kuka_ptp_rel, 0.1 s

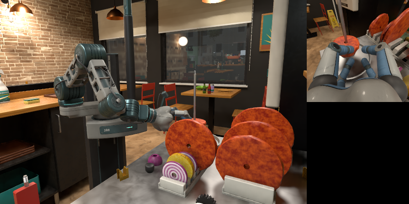R joints 83 -109 52 102 -64 -8 75, 360 300 123, -9 94 -33, 74 -16 -65, 37, tips 0 -27 157, 28 0 156, 0 28 157, -28 0 157. Torso joints 569. Base. Camera 1122 -96 382, -93 31 -19, 32 95 -3

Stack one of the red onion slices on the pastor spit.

PTP_REL {A1 -4.25, A2 0.64, A3 -3.53, A4 -2.20, A5 7.41, A6 6.37, A7 4.76}
GRIP(40.3)
SET_index({index_x 1.1, index_y 0.0, index_z 0.8})
